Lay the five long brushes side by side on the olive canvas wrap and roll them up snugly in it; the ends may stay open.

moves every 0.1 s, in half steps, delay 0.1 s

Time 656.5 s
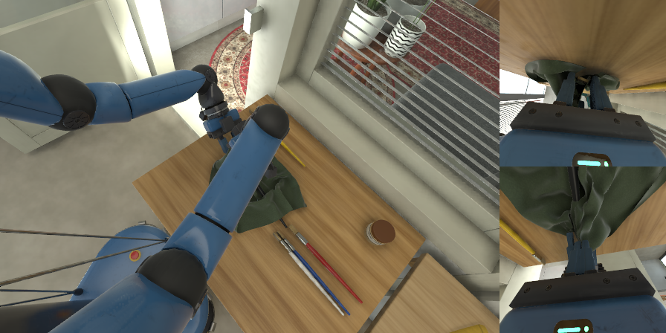C563 R506654339477594527423500436002e480602254 L506663340543564436583500555030e425601329

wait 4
L500540500500500500490
L500540500500500500490
L500540500500500500490
hold
L500540500500500500490
hold
hold
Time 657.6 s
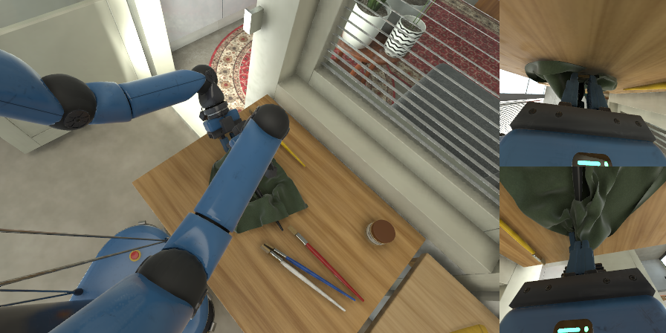C563 R506654339477594527423500436002e480602254 L506663340543564436583500555020e425601330

hold
L498538499500500500490
hold
hold
hold
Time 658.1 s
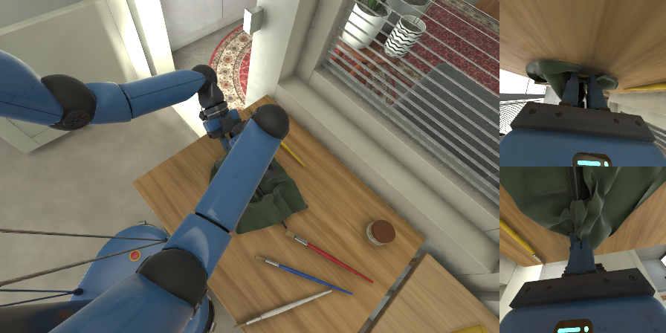C563 R506654339477594527423500436002e480602254 L506663340543564436583500555019e425601329

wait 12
R500540500 L499538504
R500542500 L495538507
R500544500 L494540510
R500544500 L494540510
R500544500 L494538510
L493540508
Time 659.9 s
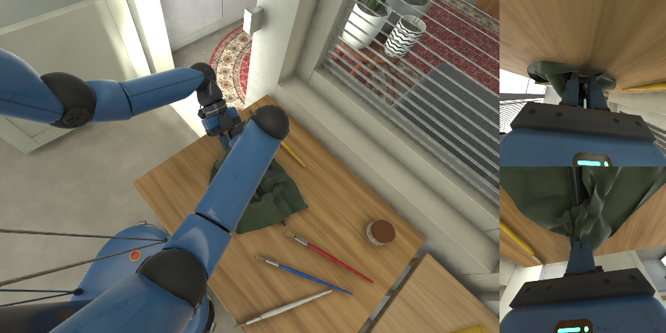C563 R506654340477594527423499436002e480602255 L505663342543564436583500555019e425600330

R499542497 L493540508
R498542499 L494540510
L494540510
R500540500 L494540510
L492540510
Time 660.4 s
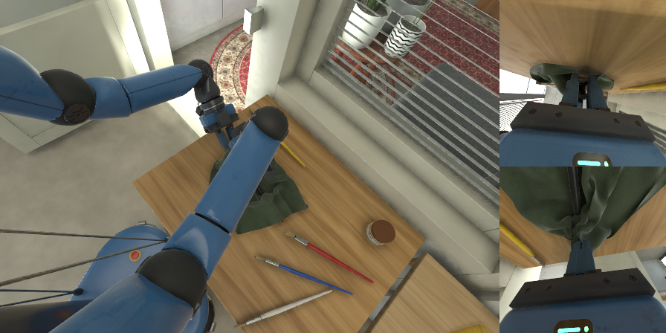C563 R505655339477594527423499436002e480602254 L503663345543564436583500555019e425600332

L494540509
hold
hold
hold
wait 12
R500538500 L493540508
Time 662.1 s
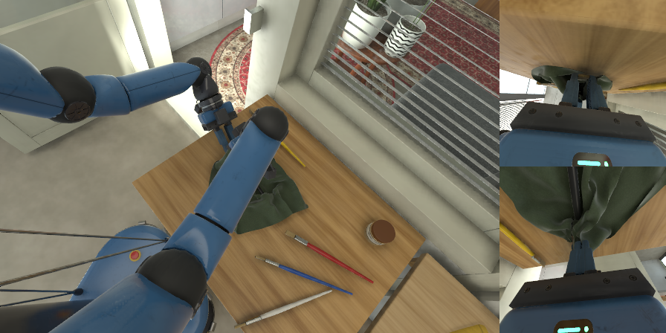C563 R505655339477594527423500436002e480602254 L502663347543564436583500555019e425600333

R500536500 L487540516
R500536500 L486540520
R500536500 L488542519
R500536500 L488542519
R500536500 L486540518
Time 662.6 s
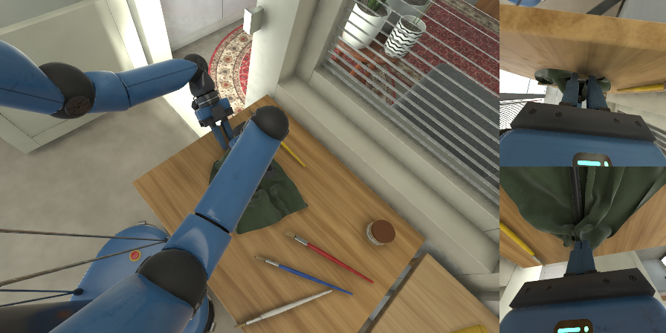C563 R506655339477594527423500436002e480602254 L500663350543564436583500555019e424599335

R500536500 L486540518
R499536502 L488542519
R499536502 L488542519
R500536500 L488542519
R501536498 L488540519
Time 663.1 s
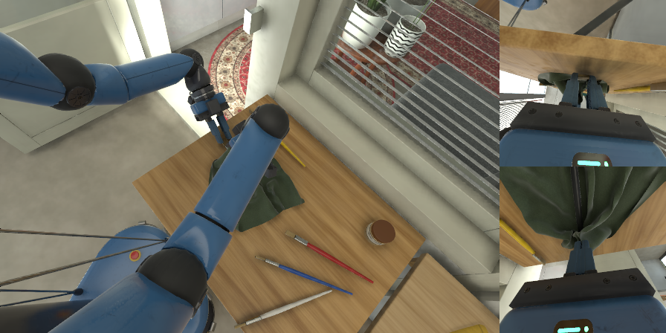C563 R506654340477594527423500436002e480602255 L496664356543564436583500555019e424597338

R499536497 L488540519
R498536499 L486542518
R500536500 L489542517
R500536500 L493540512
hold
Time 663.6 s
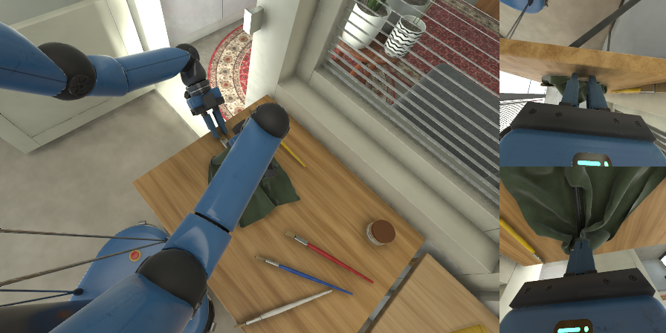C563 R505653340477594527423499436002e480602254 L493664361543564436583500555020e424595343

hold
hold
R499548502
R500556506 L498542499
R499556504 L498544499
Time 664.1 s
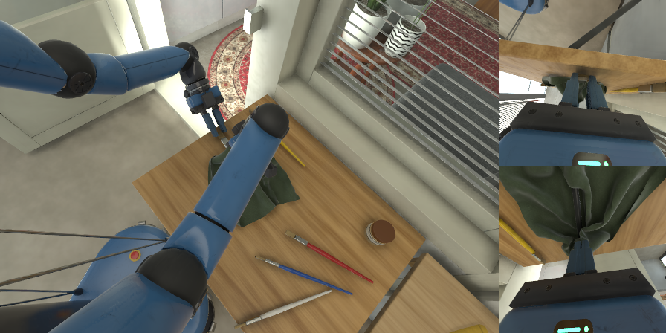C563 R505654340477594527423500436002e480602255 L493664361543564436583500555020e424595343

R500552500 L500544500500500500515
L500540500502500501514
R500542500
hold
L501540498
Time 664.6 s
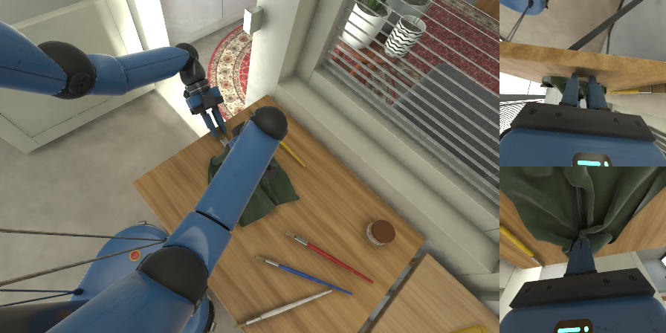C563 R505656340477594527423499436002e480602255 L493665361543564436583500555025e424595343

hold
hold
hold
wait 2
L499536502505500504500
L497532501510500508500
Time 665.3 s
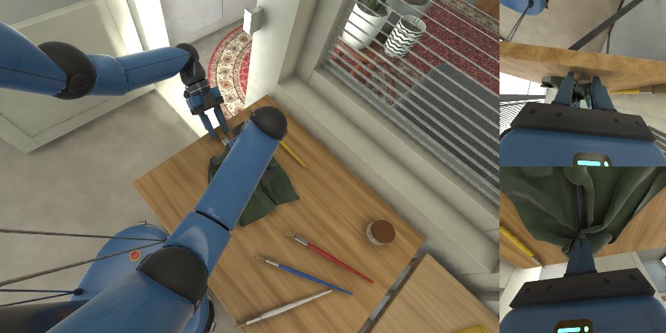C563 R505656340477594527423500436002e480602255 L493665361542565437583500555034e424595343

R501540498501500503500 L498530499515500510500
L501530498519500512500
R503538499 L501528496524500516500
R501538498502500501500 L501528496527500519500
R501540498 L503530497529500520500
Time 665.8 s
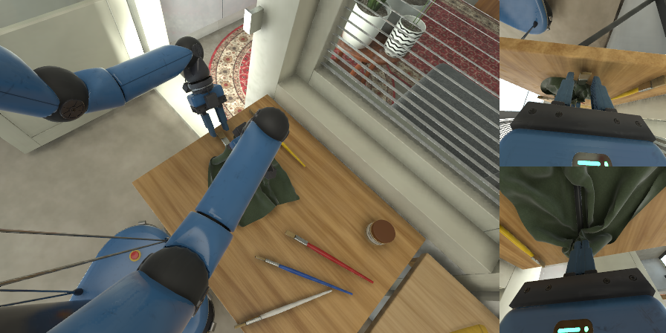C563 R506656340476593527423499436002e480602255 L493662361533580450583500555034e421601334

R501542498502500501500 L503532497529500520500
L504534495531500521500
R501538498501500503500 L505536493531500521500
R501538498503500503500 L507536494529502518500
L505538493528502517500
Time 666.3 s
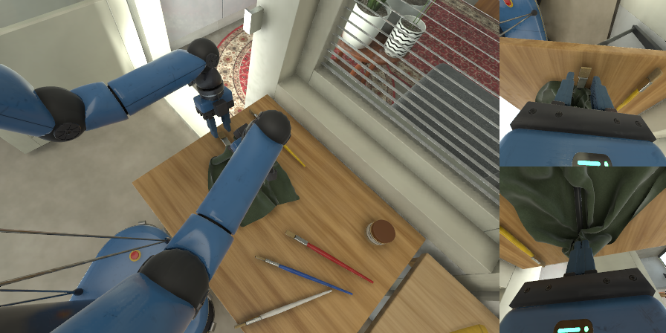C563 R506656340475592529423499436002e480602254 L494660359516596475583500555034e421604325

R501540498502500501500 L503540493526500517500
R501538498502500501500 L503542493522500515500
R501538498502500501500 L502542494517500511500
R501540498502500501500 L504542495513500510500
L504544495509500506500
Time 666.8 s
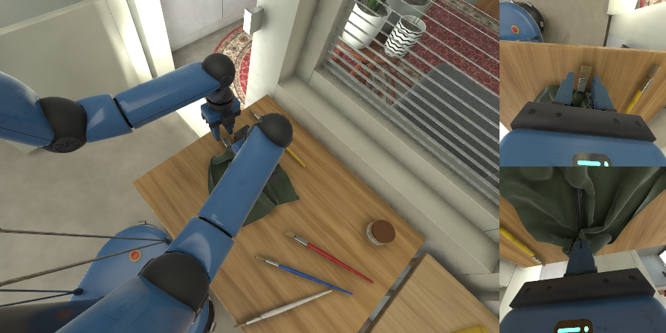C563 R506656339474592531423499436002e480602253 L495660358503600496583500555034e424604320

R501540498501500503500 L503544497505500504500
L499544497503500503500
L501542498502500501500
R500540500
hold
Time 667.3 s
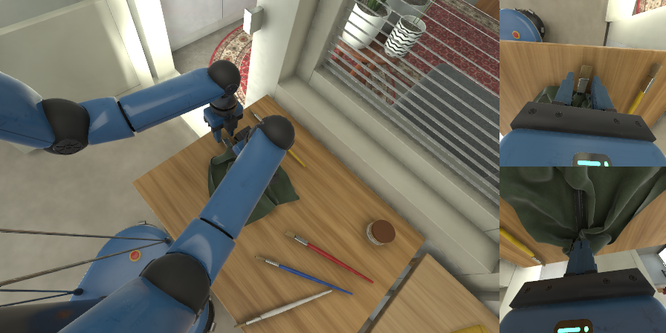C563 R506656339473591531423499436002e481602253 L496661357500600500583500555034e425604319

hold
L505546493500504500500
L511554489500508500503
L511558489500506500500
L508558490500502500496
L505556493
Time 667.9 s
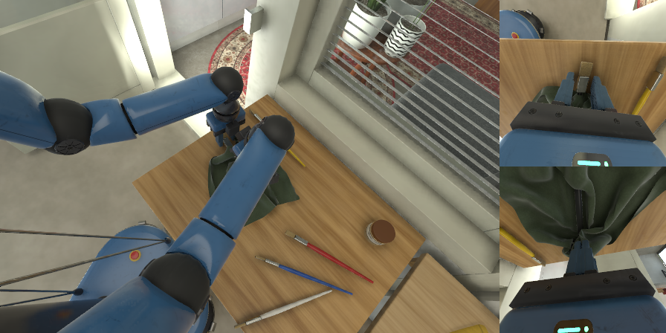C563 R506656339473591531423499436002e481602253 L497665355500600500585500552035e426603319

L503552497
L502546501
L500542500
hold
L498540499500500500492
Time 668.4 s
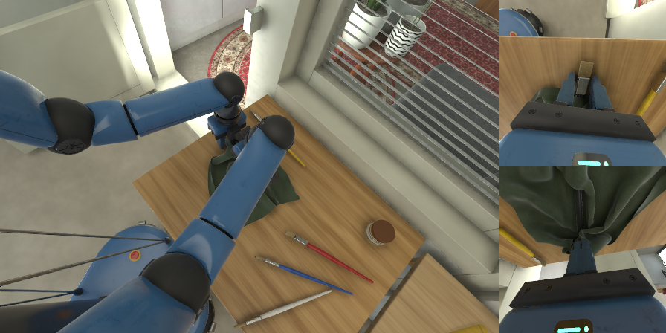C563 R506656339473591531423499436002e481602253 L498667354500600500585500552030e427603319

hold
L500538500500500500490
L500538500500500500490
L500538500500500500490
L500540500500500500490
L500540500500500500490
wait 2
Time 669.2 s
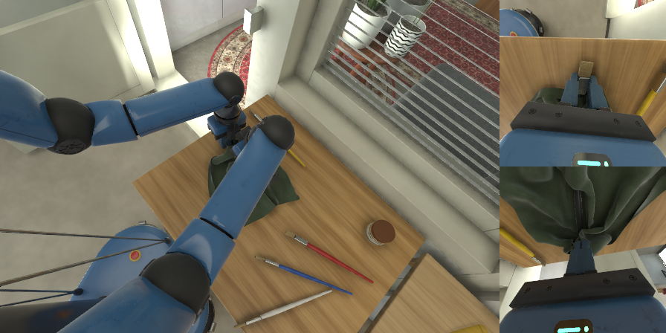C563 R506656339473591531423499436002e481602253 L498667354500600500585500552020e427603319

R502536501 L497536503
R504534500 L495532507
R503534499 L494534509
R501534498 L494538510
R501536498 L494540510
R501536496 L494540510
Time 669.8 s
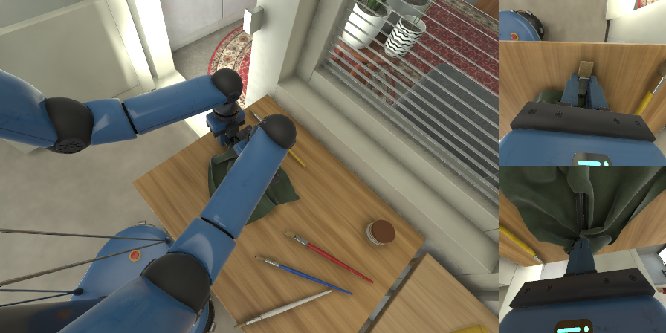C563 R507655339473591531423499436002e481602253 L497666356500600500586500552020e427603319

R501536496 L492540510
R501534498 L492538510
R501536498 L492540510
R501538496 L493540512
R503538497 L493542512
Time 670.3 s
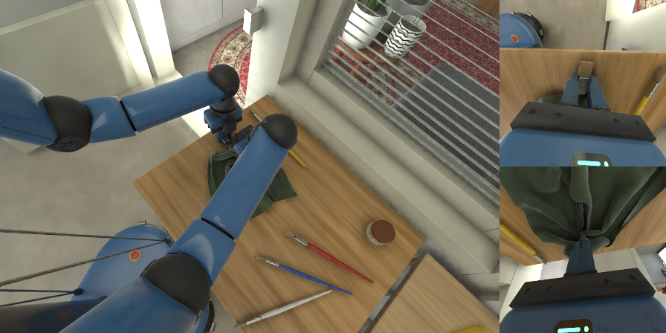C563 R507654339473591531423499436001e481602253 L495666359500600500586500552020e426603320

R503538497 L496540509
hold
L499538502
hold
hold
hold
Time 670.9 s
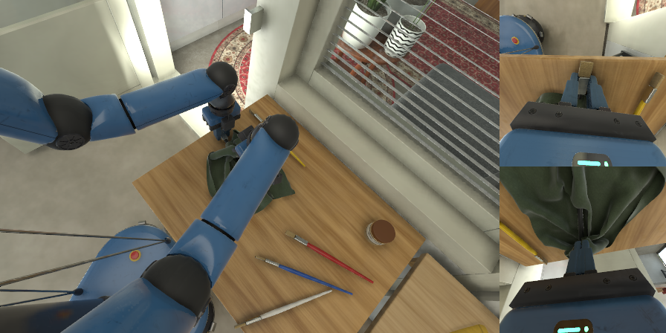C563 R508654338473591531423499436001e481603252 L494666361500600500585500552020e426603321

L497538503
L495538507
R499540497 L494540509
L494540510
R501538496 L494538510
L492538510
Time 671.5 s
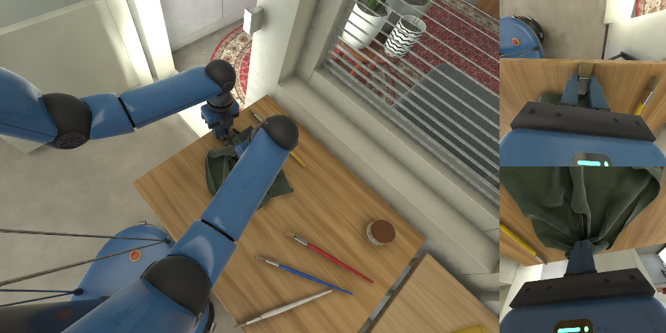C563 R508654338473591531423499436001e481603252 L493666363500600500586500552020e425603321

R501540498 L492540510
R501540498 L494540510
L494540509
R501538496 L494540509
L494540509
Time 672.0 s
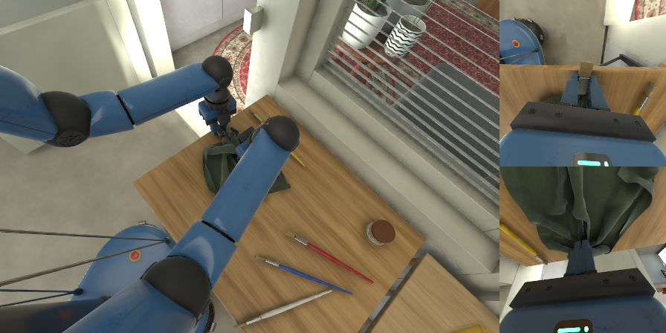C563 R508654337473591531423499436001e481603252 L491666365500600500586500552020e425603322

R501540498 L494538509
hold
L497540501
hold
R501538498
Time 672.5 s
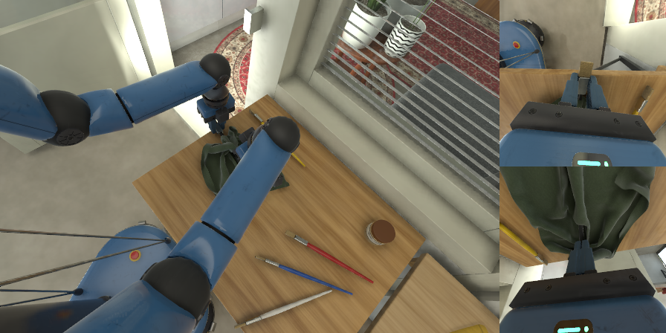C563 R508654337473591531423499436001e481603252 L490666367500600500585500552020e424603323

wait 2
L499538504
R501540498 L496538509
L494538510
R501540498 L493540512
R501538496 L491540512
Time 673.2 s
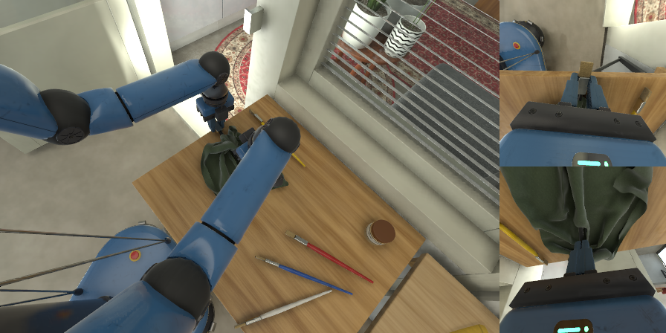C563 R508654337473591531423499436001e481603251 L490666368500600500586500552020e424603323

L492540510
L492540510
R503538497 L494540510
L494542510
R501538496 L494542510
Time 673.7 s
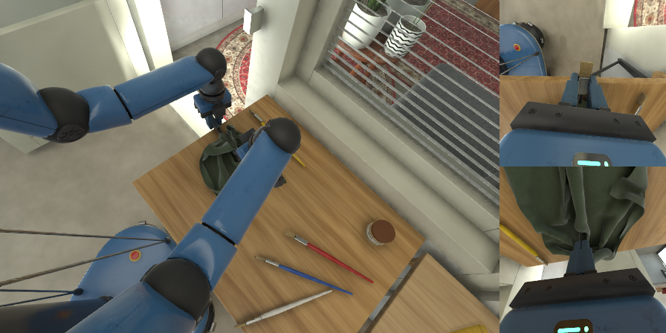C563 R509654336473591531423499436001e481603251 L488666371500600499586500552020e424603324

L493540512
R501538496 L493540512
hold
hold
hold
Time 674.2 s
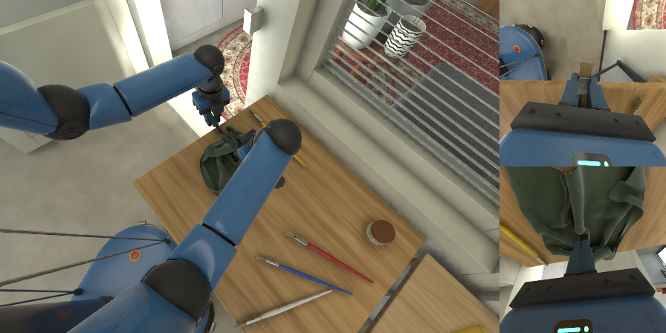C563 R509654336473591531423499436001e481603251 L487666373500600500585500552020e424603326

hold
R501538498 L496540505
R501540496 L493540508
R501540496 L492540510
R501538496 L492540510
L494540510
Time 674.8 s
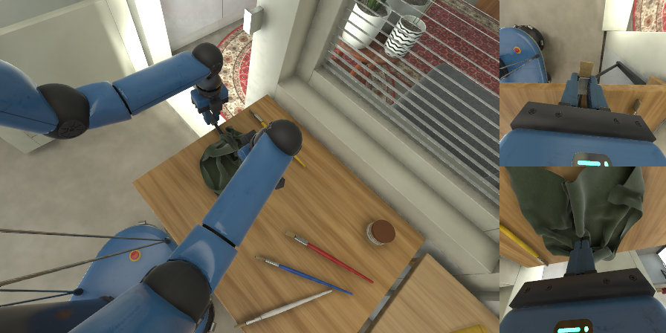C563 R509655335473591531423499436001e481603251 L486666375500600500586500552020e423603326

R501538496 L494540510
L491540512
R501538496 L491540512
L492540510
R501538496 L492540510
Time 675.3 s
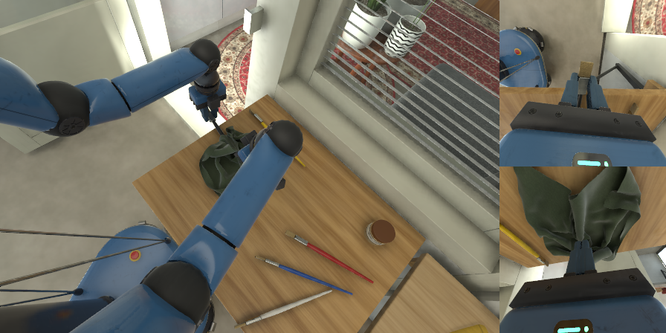C563 R509654335473591531423499436001e481604250 L484666378500600499586500552020e423602327

L494540510
R501540496 L494540510
L494540509
hold
R501538498
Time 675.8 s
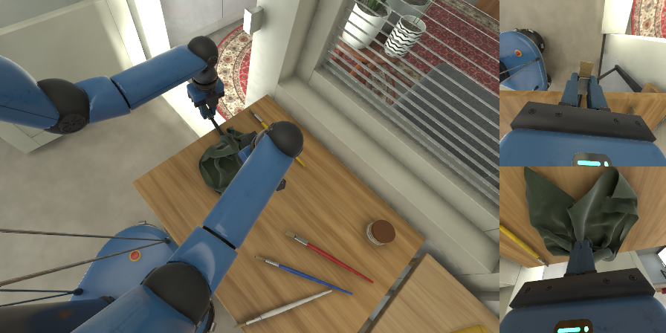C563 R510654335473591531423499436001e481604250 L483666380500600499585500552020e423602328

hold
hold
R501538498 L497540503
R503538497 L493540508
L492542510
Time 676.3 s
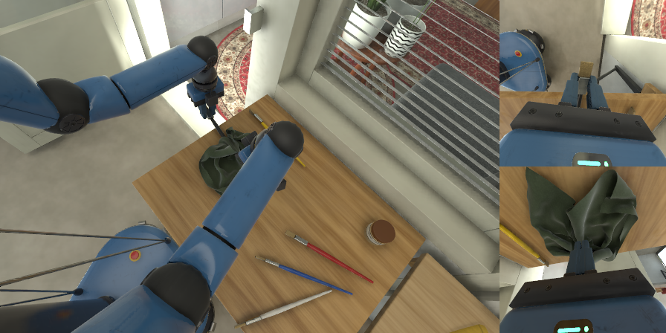C563 R510654334473591531423499436001e481604250 L482666381500600500585500552020e423602328

L492542510
R501538498 L492540510
R501538496 L494540510
L494540510
R501538496 L493538512
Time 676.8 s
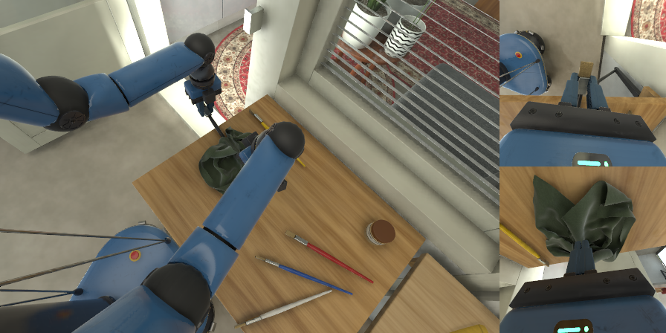C563 R510654334473591531423499436001e481604250 L480666383500600499585500552020e422602330

R501538496 L493538512
R501540496 L493540512
R501540496 L493540512
R501540496 L494540510
hold
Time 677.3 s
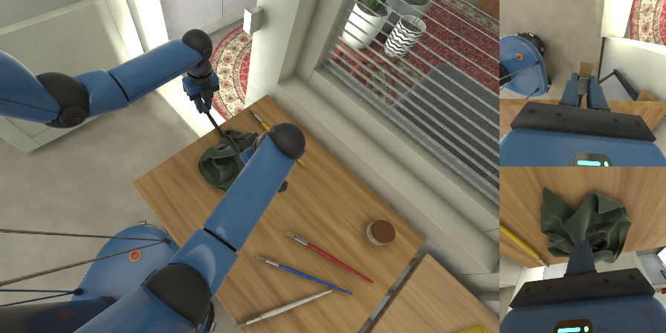C563 R510654333473591531423499436001e481604249 L479666386500600499585500552020e422601331

L499540502
L499540502
hold
hold
R501538498 L497540503
L495540507
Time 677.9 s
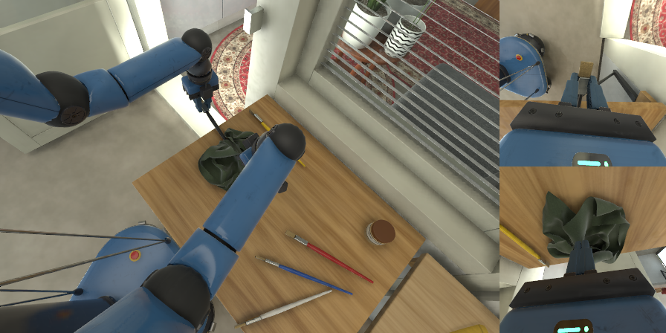C563 R510654333473591531423499436001e481604249 L478666387500600500585500552020e422601331

R501540496 L494540510
L494538510
R501538498 L493538508
L493540508
R501538498 L494540510
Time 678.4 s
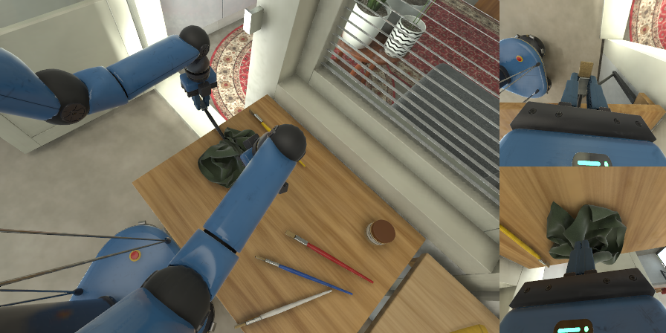C563 R511654333473591531423499436001e481604249 L477666389500600499585500552020e422601332

R501538496 L493540512
L494540510
R501540496 L494540510
L494538510
R501538496 L494538510
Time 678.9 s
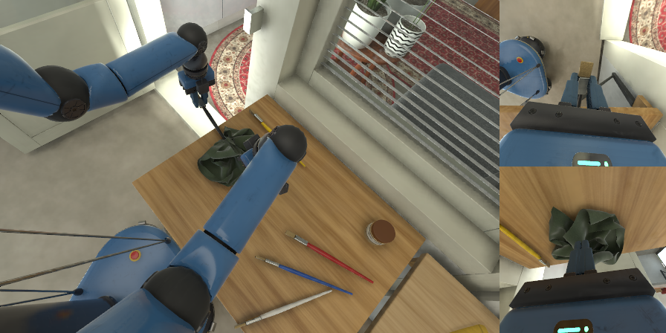C563 R511654332473591531423499436001e481604249 L475666391501600499586500552020e422600334

R501538496 L494540509
L496540505
hold
hold
hold
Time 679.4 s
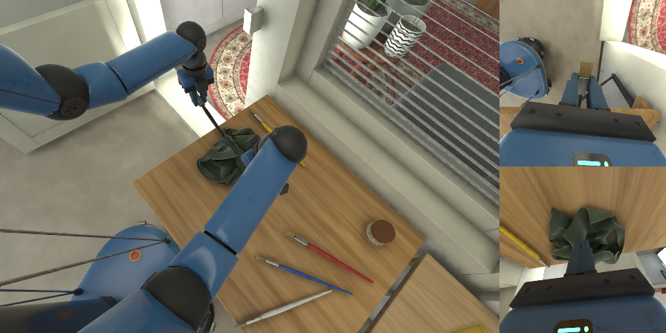C563 R511654332473591531423499436001e481604248 L475666392500600499586500552020e422600334

hold
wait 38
R495536496
R489534496499500497500
R483532495497500497500
R478528496495500496500
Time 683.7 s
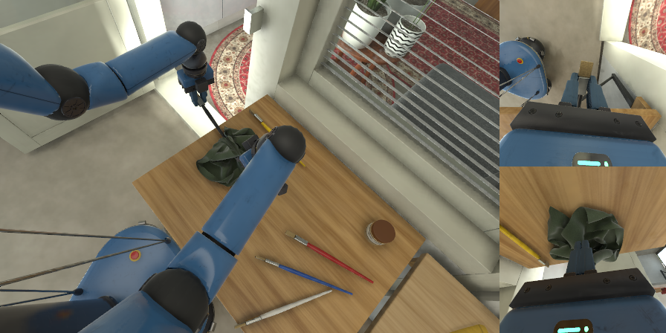C563 R510654332473591531423499436001e480605248 L475666392500600499586500552020e422600334

R474528496
R473528498496500499500
R475528499494500498500
R475530499
R478532500497500497500
